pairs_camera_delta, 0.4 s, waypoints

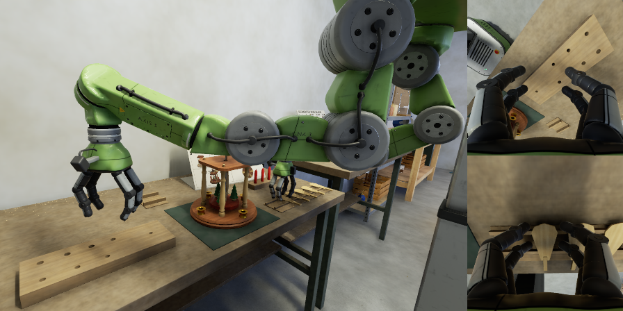R 205 168 997, -4 98 22, 74 -12 66, 47, tips 19 -31 147, 18 31 147, -18 31 147, -18 -31 147. L -268 116 511, -4 97 22, -100 -6 8, 63, tips 19 39 146, 18 -39 147, -18 -39 147, -18 38 146. Base. Camera 1160, 5 -97 -22

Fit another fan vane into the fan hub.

R: position x=+0 y=+6 z=+1 rotation rx=+0.1 ry=+0.0 rz=+0.1 grip=-7 thumb thumb_x=+0 thumb_y=+6 thumb_z=+0 index index_x=+0 index_y=-6 index_z=+0 middle middle_x=+0 middle_y=-6 middle_z=+0 ring ring_x=+0 ring_y=+5 ring_z=+0 | L: position x=+0 y=+0 z=+0 grip=-1 thumb thumb_x=+0 thumb_y=+0 thumb_z=+0 index index_x=+0 index_y=+0 index_z=+0 middle middle_x=+0 middle_y=+0 middle_z=+0 ring ring_x=+0 ring_y=+0 ring_z=+0 | base forward=+0 left=+0 turn_left=+0.0
